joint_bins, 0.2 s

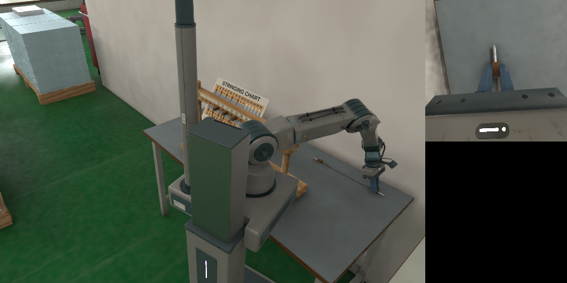R joints 35 82 20 59 -56 48 -67, 617 -350 16, -8 -33 -94, -97 25 0, 13. Torso joints 609. Base. Camera -677 -364 977, 68 49 -55, 58 -81 0

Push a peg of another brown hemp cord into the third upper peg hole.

128 126 128 130 128 128 128 0 128 128 128 128
